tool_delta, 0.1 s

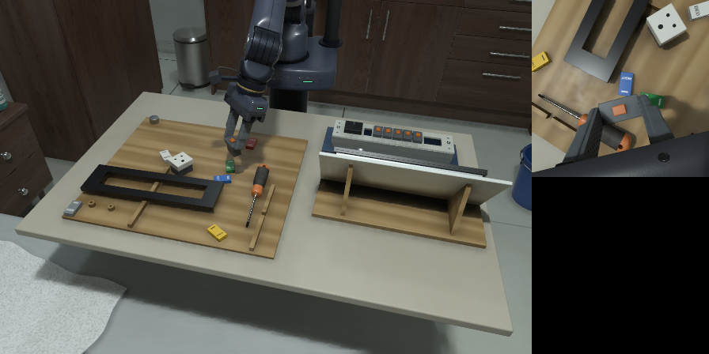R -72 587 835, -30 93 -20, -52 2 86, 43. Base. Camera 715, 0 64 76, 100 0 0

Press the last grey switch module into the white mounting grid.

R442498479493499513490 B500500500
